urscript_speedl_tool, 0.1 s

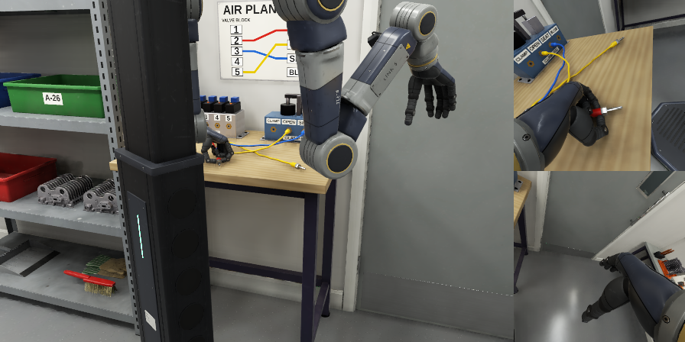R 378 205 932, 0 100 0, 75 0 67, 96, tips 15 -12 123, 21 106 124, 4 106 125, -13 107 122, -28 104 102. L -131 440 1292, 10 95 -30, -94 0 -33, 5, tips 18 -32 106, 19 -59 107, 7 -44 71, -10 -41 63, -21 -40 56. Base. Camera 1276, 0 34 94, 100 1 0

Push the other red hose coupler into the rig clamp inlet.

speedl(in_tool([0.000, 0.000, 0.000, 0.00, 0.00, 0.00]), a=5) # right
rq_move(0) # right
set_thumb([0.000, 0.000, 0.000]) # right
set_index([0.000, 0.000, 0.000]) # right
set_middle([0.000, 0.000, 0.000]) # right
set_ring([0.000, 0.000, 0.000]) # right
set_little([0.000, 0.000, 0.000]) # right
speedl(in_tool([-0.003, 0.000, -0.009, 0.00, 0.00, 0.00]), a=5) # left
rq_move(255) # left
set_thumb([0.000, 0.000, 0.000]) # left
set_index([0.000, 0.000, 0.000]) # left
set_middle([0.000, 0.000, 0.000]) # left
set_ring([0.000, 0.000, 0.000]) # left
set_little([-0.004, -0.001, -0.016]) # left
set_base([0.000, 0.000, 0.00])
